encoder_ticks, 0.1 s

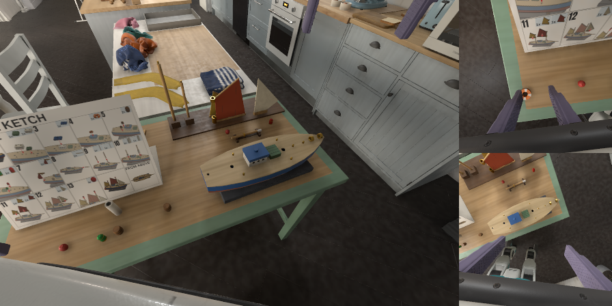R joints 123 16 -89 57 -67 115 -133, 501 -121 474, 0 0 -100, 0 -100 0, 128. L joints 84 127 -107 111 86 -68 15, 146 594 76, 1 0 -100, 51 -86 1, 56. Torso joints 409. Base. Head 9 51. Camera 145 13 572, 62 10 -77, 16 -99 0
3448,2226,1038,2699,1285,3355,536,128,3003,3490,835,3311,3026,1272,2217,56,409,0,0,2048,2155,2625

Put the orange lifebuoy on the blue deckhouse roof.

3447,2225,1037,2699,1284,3355,535,128,3000,3519,815,3294,3027,1294,2172,56,409,0,0,2048,2155,2625
